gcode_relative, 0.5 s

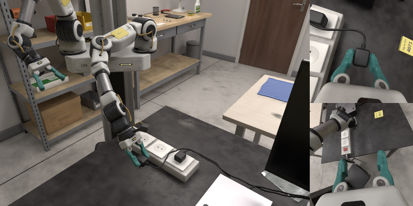R 412 -182 317, 45 61 -65, 74 -66 -11, 72. L 613 139 97, 45 46 -77, 72 -70 1, 33. Camera 1228 133 688, -86 8 -50, 8 100 1

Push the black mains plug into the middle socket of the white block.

T1 G91 G1 X0.3 Y0.3 Z-0.1
T2 G91 G1 X-21.5 Y18.2 Z4.7 A0.3 B0.5 C-18.9 S23.1
